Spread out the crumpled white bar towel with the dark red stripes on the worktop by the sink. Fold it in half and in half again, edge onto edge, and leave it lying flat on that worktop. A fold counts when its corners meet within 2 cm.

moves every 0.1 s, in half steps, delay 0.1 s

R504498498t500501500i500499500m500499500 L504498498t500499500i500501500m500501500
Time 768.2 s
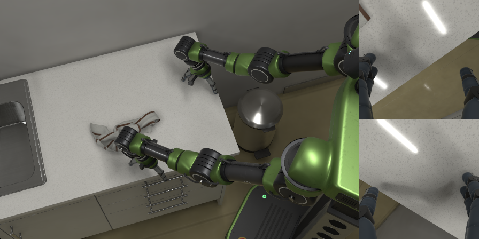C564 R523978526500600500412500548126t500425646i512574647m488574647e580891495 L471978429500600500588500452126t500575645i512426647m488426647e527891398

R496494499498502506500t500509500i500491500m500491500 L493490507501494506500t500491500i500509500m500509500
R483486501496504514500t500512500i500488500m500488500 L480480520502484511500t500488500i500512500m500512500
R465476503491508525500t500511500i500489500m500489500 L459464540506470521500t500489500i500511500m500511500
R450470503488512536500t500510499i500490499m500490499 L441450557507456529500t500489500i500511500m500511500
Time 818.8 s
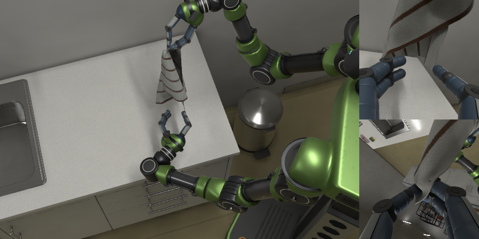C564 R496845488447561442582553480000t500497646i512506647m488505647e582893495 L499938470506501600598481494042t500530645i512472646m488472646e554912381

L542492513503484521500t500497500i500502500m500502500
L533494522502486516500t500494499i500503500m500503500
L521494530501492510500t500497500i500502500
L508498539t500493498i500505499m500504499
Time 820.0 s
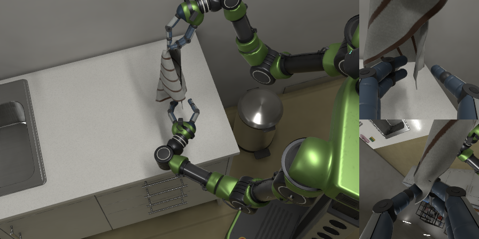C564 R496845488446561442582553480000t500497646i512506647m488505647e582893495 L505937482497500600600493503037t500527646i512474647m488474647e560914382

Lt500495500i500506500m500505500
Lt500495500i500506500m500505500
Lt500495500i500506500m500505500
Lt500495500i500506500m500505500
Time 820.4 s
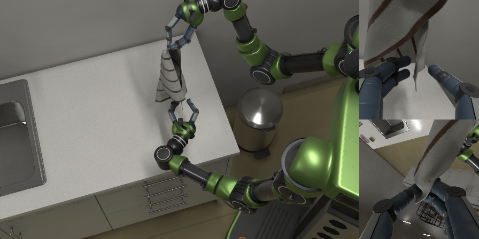C564 R496845488446561442582553480000t500497646i512506647m488505647e582893495 L505937482497500600600493503024t500521646i512481647m488480647e560914382

Lt500495500i500506500m500506500
Lt500495500i500506500m500506500
Lt500495500i500506500m500506500
Lt500495500i500507500m500506500
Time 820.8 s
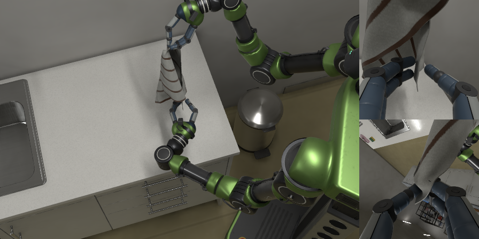C564 R496845488446561442582553480000t500497646i512506647m488505647e582893495 L505937482497500600600493503012t500515646i512487647m488486647e560914382

Lt500495500i500507499m500506500
Lt500495500i500506499m500506500
Lt500495500m500506500
Lt500495500i500505500m500506500
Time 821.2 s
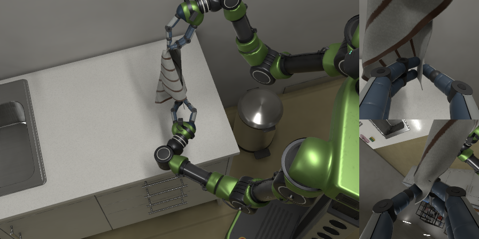C564 R496845488446561442582553480000t500497646i512506647m488505647e582893495 L505937482497500600600493503000t500510646i512494647m488493647e560914382

Lt500494500i500505500m500506500
Lt500494499m500506499
Lt500493497i500506497m500506497
Lt500484492i500513493m500513493
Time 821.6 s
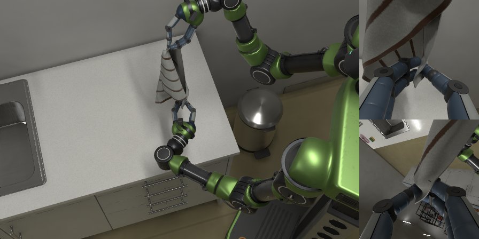C564 R496845488446561442582553480000t500497646i512506647m488505647e582893495 L505937482497500600600493503000t500509647i512495648m488495649e560914382

Lt500477487i500519490m500519490
Lt500475486i500521490m500520490
L501498498
hold
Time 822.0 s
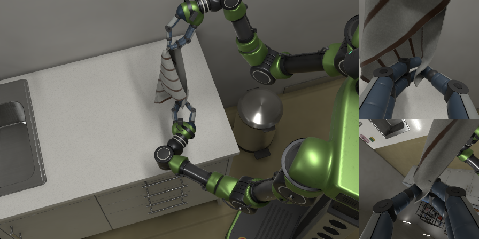C564 R496845488446561442582553480000t500497646i512506647m488505647e582893495 L505937482497500600600493503000t500507646i512495648m488497647e560914382

hold
hold
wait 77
R511502502491510496500 L499500487498496506500
R517508507479522491500 L497500476497492512500
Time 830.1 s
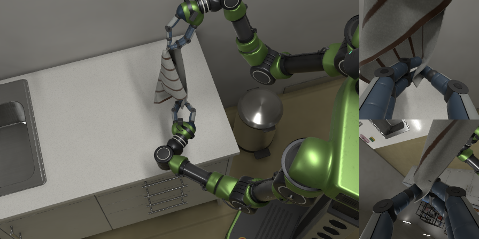C564 R496845488446561442582553480000t500497646i512506647m488505647e582893495 L505937482497500600600493503000t500507646i512495648m488498647e560914382

R526514512468536486500 L495500463495488518500
R531516515462544485500 L495498456495484523500
R534518518458550484500 L494498451492484526500
R536520519454552482500 L493500450492482526500t500477487
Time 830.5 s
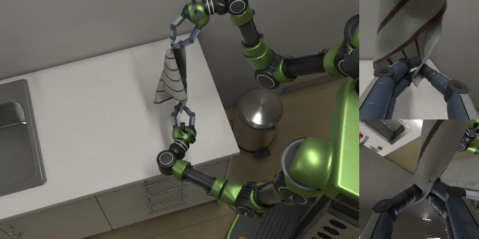C564 R501848491437554443578538450000t500497646i512506647m488505647e588899492 L504937475488503599599506511000t500507646i512495648m488498647e567916377

R533522519454552482500 L491498448492482526500
R533522519454552482500 L491498448492482526500
R532524521453550484500 L489494447491484525500
R535528523449550486500 L488490446489484524500
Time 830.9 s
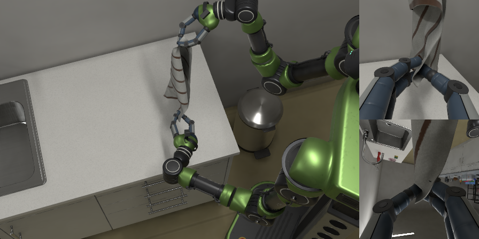C564 R506852495426546451560512421000t500497646i512506647m488505647e594904488 L502937466478506597595522521000t500507646i512495648m488498647e575918372

R537534524447548489500 L486486445488484526500
R537536527446546491500 L484480444488484526500
R539538528445546492500 L481476445486482524500
R538540530445546492500 L480476443486482524500i500520489
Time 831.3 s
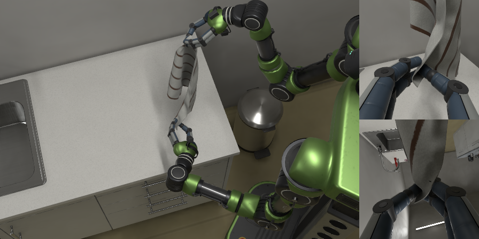C564 R511857499417538458539485409000t500497646i512506647m488504647e600908486 L499935457469508595590535526000t500507646i512496648m488498647e580918369

R539542528445546492500 L480474443486482524500
R538542525444544494500 L483474443485484523500
R541548522444544494500 L487470443485484523500
R542554516443542496500 L490468446483484522500
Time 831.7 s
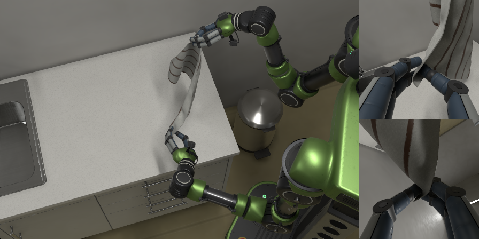C564 R517864505409529471513454412000t500497646i512506647m488504647e608912482 L495931448458512590581550531000t500507646i512496648m488498647e586918367

R546562511442542497500 L496464447482484524500
R546566506441540499500 L500462450480484523500
R548570503441540499500 L503460449480484523500
R548572503441540499500 L503460449480484523500
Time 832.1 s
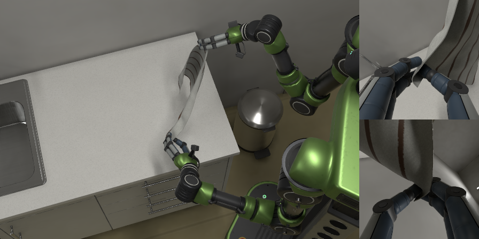C564 R524875507404523485493426433000t500497646i512506647m488504647e620916475 L494925439448515584570564532000t500507646i512496648m488498647e592918365

R549574499441540499500 L506462451480484520500
R551574495441540499500 L510466452480484520500
R554576488441540502500 L519472453478486519500
R557576480440540504500 L526478453478486519500
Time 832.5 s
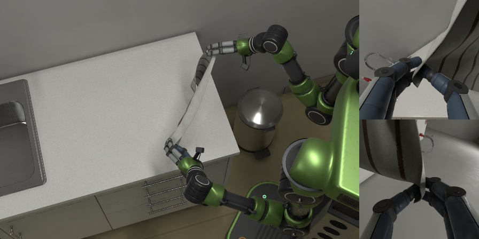C564 R533889507402521503479407470000t500497646i512506647m488504647e638918464 L495919429438519576558577528000t500507646i512496648m488498647e601917363

R559578472441538506500 L535482454476486518500
R561578469441538506500 L540486454476486518500
R563580467442538507500 L543488457476486518500
R561578466442538507500 L542488458476486518500
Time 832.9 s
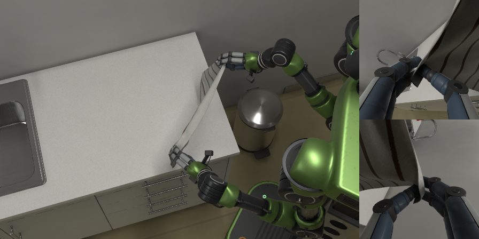C564 R542901504404521517480402505000t500497646i512506647m488504647e651917455 L500916422431522569548585522000t500506646i512496648m488498647e609915361

R554570469448534506500 L537490462478488515500
R545558475456528505500 L531492468482490512500
R529538485472518503500 L519494479490492508500
L509498489495496504500
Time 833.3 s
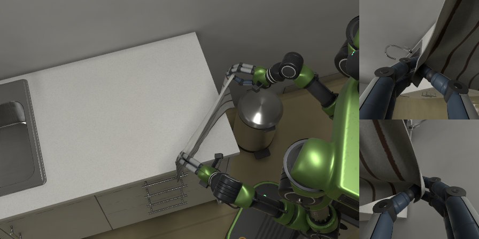C564 R552913499408525529487408538000t500497646i512506647m488504647e668911443 L506915415424524561539591514000t500506646i512496648m488498647e621911357

hold
hold
R500500500
hold
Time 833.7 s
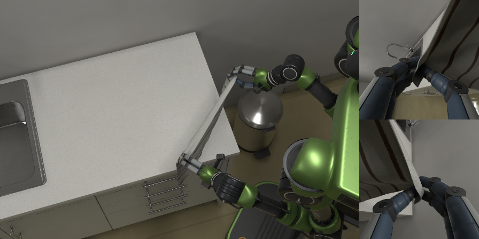C564 R552914499408525530488409540000t500497646i512506647m488504647e669911443 L507915415424524560539591513000t500506646i512496648m488498647e622911356

hold
hold
R500498500 L500498500
R498500499
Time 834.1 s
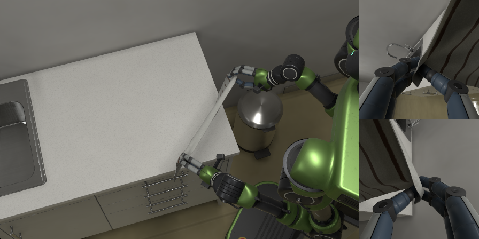C564 R552914498408525530488409540000t500497646i512506647m488504647e669911443 L507915415424524560539591513000t500506646i512496648m488498647e622911357

hold
R500500500
hold
hold
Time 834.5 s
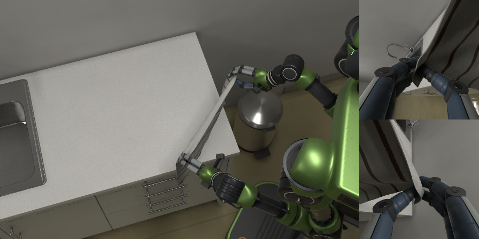C564 R552914499408525530488409540000t500497646i512506647m488504647e669911443 L506915415424524560539591513000t500506646i512496648m488498647e621911357

hold
hold
hold
hold
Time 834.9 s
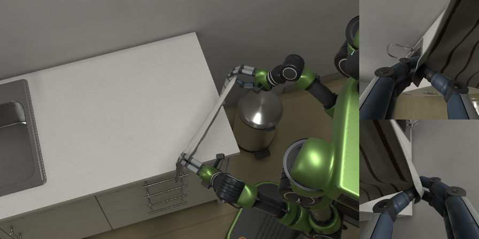C564 R552914499408525530488409540000t500497646i512506647m488504647e669911443 L507914415424524560539591513000t500506646i512496648m488498647e621911357

hold
hold
hold
hold
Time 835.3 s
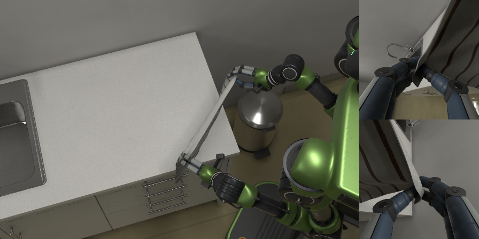C564 R552914499408525530488409540000t500497646i512506647m488504647e669911443 L507915415424524560539591513000t500506646i512496648m488498647e621911357

hold
hold
hold
hold
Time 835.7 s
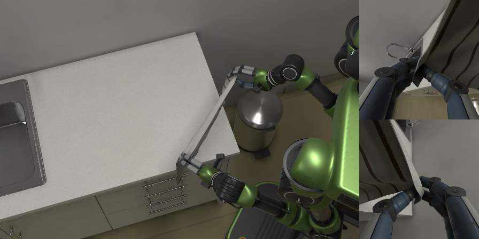C564 R552914499408525530488409540000t500497646i512506647m488504647e669911443 L507915415424524560539591513000t500506646i512496648m488498647e621911357

hold
hold
hold
hold
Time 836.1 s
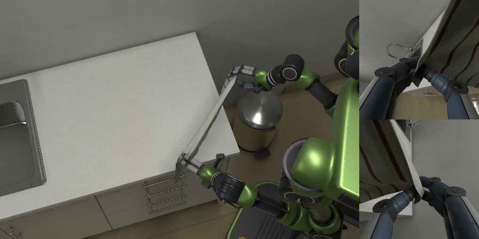C564 R552914499408525530488409540000t500497646i512506647m488504647e669911443 L507915415424524560539591513000t500506646i512496648m488498647e621911357

hold
hold
hold
hold
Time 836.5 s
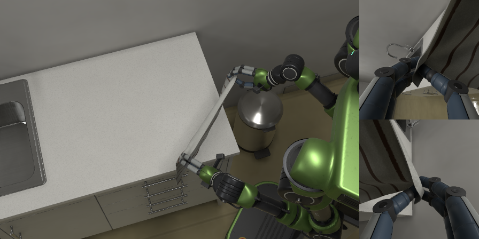C564 R552914499408525530488409540000t500497646i512506647m488504647e669911443 L507915415424524560539591513000t500506646i512496648m488498647e621911357

hold
hold
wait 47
R496514502500502500500 L497514501498500499500
R490528508498502499500 L492528502497500498500
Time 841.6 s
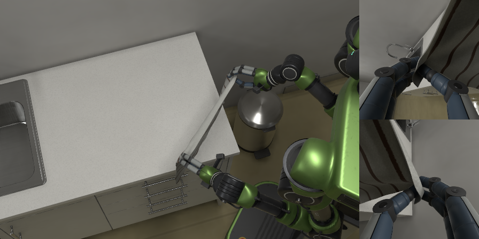C564 R552914499408525530488409540000t500497646i512506647m488504647e669911443 L507915415424524560539591513000t500506646i512496648m488498647e621911357

R481544514499502497500 L484544506496500495500
R471552522498502496500 L473552511494500494500
R458554527499502494500 L462554518494500494500
R447552532499500494500 L450552525496500495500
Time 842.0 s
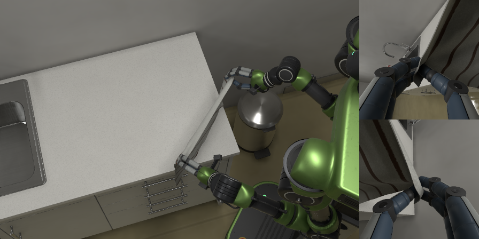C564 R548922501409527531487409540000t500497646i512506647m488504647e665913446 L503922416424527560541591511000t500506646i512496648m488498647e617912357

R441550535499500494500 L442550529496500495500
R437552537498500496500 L439552531496500495500
R434554538497500493500 L436554535496500495500
R431560539497500493500 L434560535496500495500
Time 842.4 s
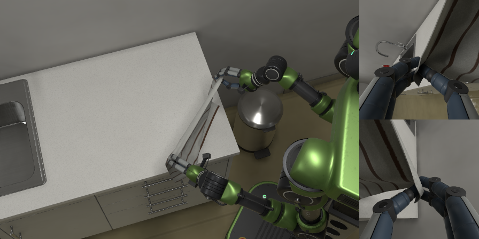C564 R538931507409530531485410541000t500497646i512506647m488504647e655916453 L493931421425531559544590509000t500506646i512496648m488498647e606916360

R430564540497500493500 L432566537494500494500
R430570540497500493500 L431570536494500494500
R430572540497500491500 L430572537494500494500
R430572540497500491500 L430572537494500494500
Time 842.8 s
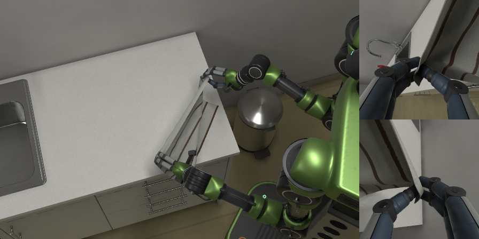C564 R525942514411534530481411542000t500497646i512506648m488504647e643918461 L482943428427535558547588506000t500506646i512496648m488498647e593918364

R429572542497500491500 L430572537494500494500
R429572542497500491500 L430572537494498491500
R429572542497500491500 L430572537494498491500
R430570540497500491500 L428572536493500493500
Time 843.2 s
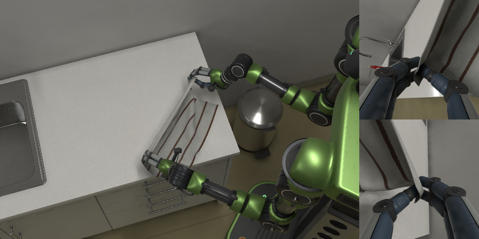C564 R512955521413539529476413544000t500497646i512506648m488504647e629918469 L469956435428539557550586504000t500506646i512496648m488498647e578918370

R431566539 L431568536494500494500
R434560538497500493500 L432562534494500494500
R437552537497502493500 L436552535494500494500
R439544534497502491500 L439546531494500494500
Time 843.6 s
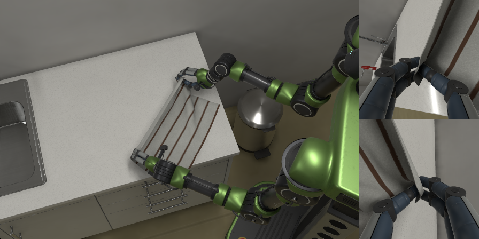C564 R502966527414542529473415545000t500497646i512506648m488504647e619916475 L458966440429543556553585502000t500506646i512496648m488498647e567916375

R442540534497500491500 L441540531494500494500
R445536533497500491500 L442536529494500494500
R451532530497500493500 L449532526494500494500
R460524524497500493500 L460526521494500494500
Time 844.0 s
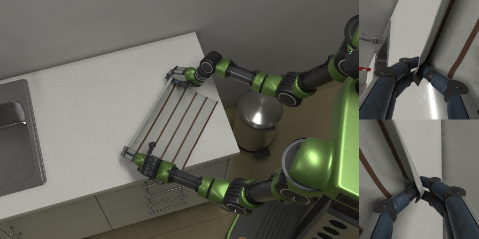C564 R490975533417548528469417547000t500497646i512506648m488504647e601909485 L446975447431548555556583499000t500506646i512496648m488498647e550910383

R477514513 L475516512
hold
R502500501
hold
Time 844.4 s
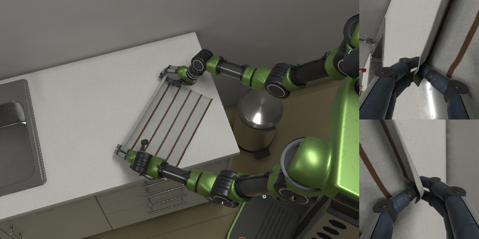C564 R485977535418550527467418547000t500497646i512506648m488504647e596905488 L442978449432550554558581497000t500506646i512496648m488498647e544907386

hold
hold
hold
hold
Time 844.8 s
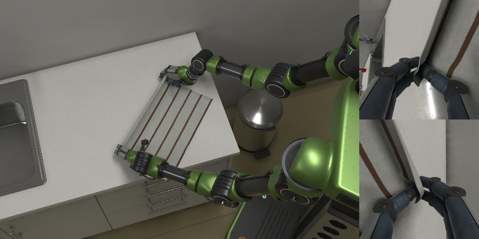C564 R485977535418550527466419547000t500497646i512506648m488504647e596905488 L442978449432550554558581497000t500506646i512496648m488498647e544907386

hold
R504496501
hold
hold
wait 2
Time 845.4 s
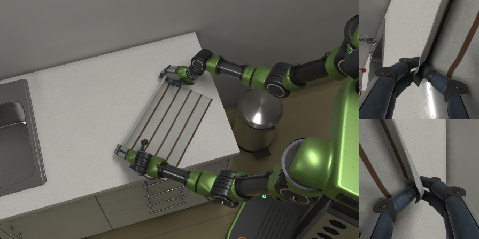C564 R485977535418550527466419547000t500497646i512506648m488504647e596905488 L442978449432550554558581497000t500506646i512496648m488498647e544907386

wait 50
R517486492 L517486489
R532474485 L531472482
R552460472 L549456473502498501500
R565452466 L562448464
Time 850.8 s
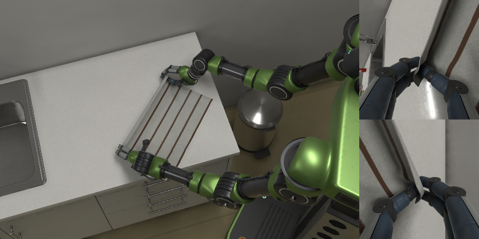C564 R488974533418550527466419547000t500497646i512506648m488504647e602909485 L445975447432550554558581497000t500506646i512496648m488498647e550910383

R577454460 L573452459
R581462458 L576460457501500498500
R582480456500500500500 L576480457
R582496456499500497500 L575496459499500497500
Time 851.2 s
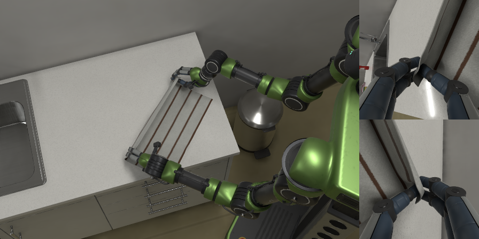C564 R501968526418550528466419547000t500497646i512506647m488504647e616915477 L458968441432550554559581498000t500506646i512496648m488498647e564915376

R581512458 L575512459
R580522459499500497500 L574520458497500498500
R577526460499500497500 L573526459
R573526462499500497500 L569526461
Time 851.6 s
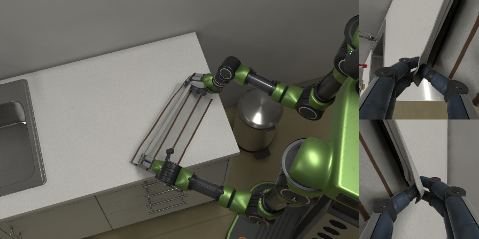C564 R513970520419552527465419548000t500497646i512506647m488504647e625917471 L469970435433552553560580497000t500506646i512496648m488498647e573917372

R566526465 L564526465498500499500
R560524468498500499500 L556524470
R549522473 L546520473
R539516478 L538516479
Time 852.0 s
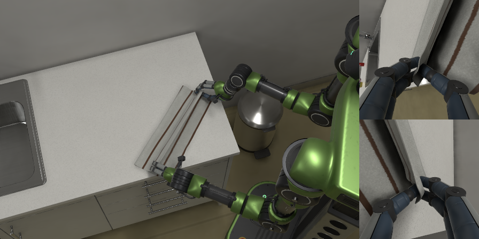C564 R525975514419553527464420548000t500497646i512506647m488504647e637918464 L480975429433553552560580496000t500506646i512496648m488498647e585918367

R526510486 L524510485
hold
hold
hold
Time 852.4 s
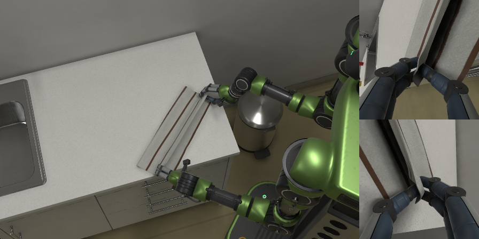C564 R528977512419553527464420548000t500497646i512506647m488504647e640918463 L483976427433553553560580496000t500506646i512496648m488498647e588918366

R486480507 L488480507
R469458518 L473458516
R451434527 L456434523
R439426534 L444426530
R429426539502500501500 L434424535502500501500
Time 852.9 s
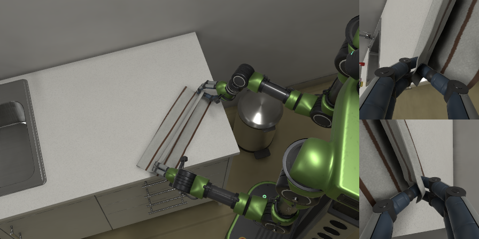C564 R523970515419553527464420548000t500497646i512506647m488504647e634918466 L478969430433553553560580496000t500506646i512496648m488498647e583918368

R424430543502500504500 L429430539503500502500
R421442544 L425442541504500505500
R421456544501500506500 L423458540
R426484542 L427484538
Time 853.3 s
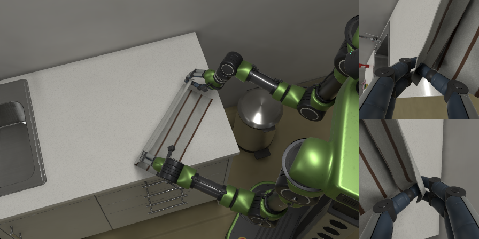C564 R511960521419552527465419548000t500497646i512506647m488504647e625917471 L467959436433551553559580497000t500506646i512496648m488498647e574918372

R438512536 L437512533
R467540521500500500500 L467540517
R499556502 L500556500
R534558482499500497500 L537558481498500499500
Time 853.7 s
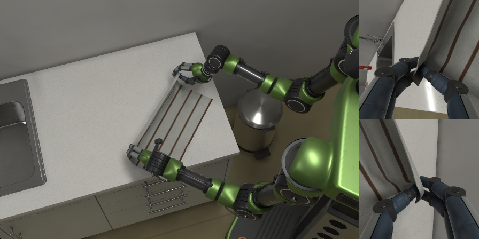C564 R499960528418550528466419547000t500497646i512506647m488504647e614914477 L456960442432550554558581498000t500506646i512496648m488498647e562915377

R560552468499500497500 L560552468499500497500
R573542462498500496500 L574542460498500496500
R574538460498500496500 L576536457498500496500
R569532464 L570532460
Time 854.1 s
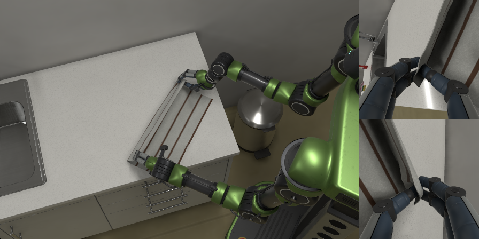C564 R508970523419552527465420548000t500497646i512506647m488504647e623917473 L465970437433552553560580497000t500506646i512496648m488498647e572917373

R563532467499500497500 L562532464
R552526472 L553528470
R543522478 L545522475
R529512485 L530512484
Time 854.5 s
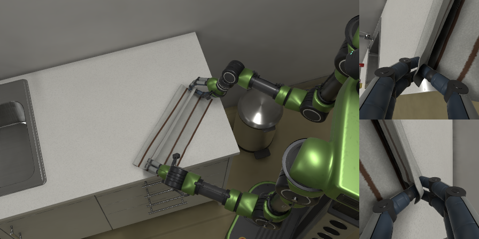C564 R517975518420553527464420548000t500497646i512506647m488504647e630918469 L474975432433553553560580497000t500506646i512496648m488498647e579918369

R515506491
hold
L501500498
hold
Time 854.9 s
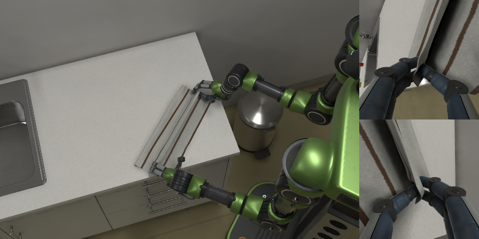C564 R521976516420553527463420548000t500497646i512506647m488504647e633918467 L478976430433553553560580497000t500506646i512496648m488498647e583918368

hold
R509498497 L514500493
R517498492 L526500486
R523498491 L537500481497500501500
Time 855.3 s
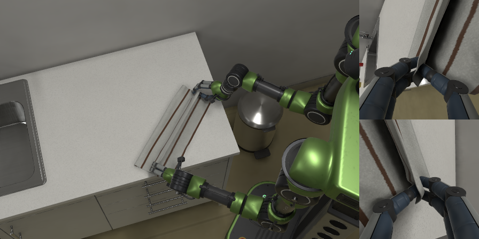C564 R521976516420553527463420548000t500497646i512506647m488504647e633918467 L478976430433553553560580496000t500506646i512496648m488498647e583918368

R523498491 L538500479
R516500494 L526500486
hold
hold
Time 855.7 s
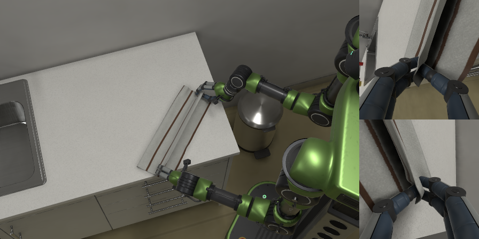C564 R524976514420553527463420548000t500497646i512506647m488504647e636918465 L484977427433553552560580496000t500506646i512496648m488498647e589918365

hold
R501496498t500519489i500484492m500486493 L501498498t500481489i500516491m500515492
Rt500505495i500495496m500497497 L502494497t500493495i500504495m500502496
R504494498t500489499i500508498m500510499 L505494496503502499500t500508499i500490498m500488499
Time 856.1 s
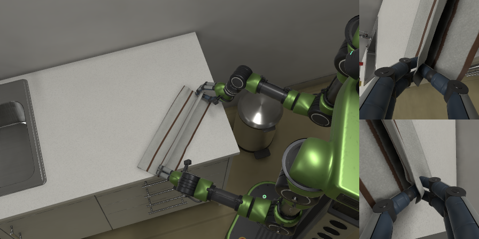C564 R524977514420553527463420548000t500497646i512506648m488504647e636918465 L484977427433553552560580496000t500506646i512496648m488498647e589918365

R506494499t500495500i500501499m500503500 L505494496t500502500i500497499m500495500
R513494494t500487501i500509500m500511501 L513496492t500512501i500488500m500487501
R525496488t500484501i500514501m500515501 L522496485500500500500t500516501i500485501m500484501
R539498480t500486500 L534496477t500514500m500486500
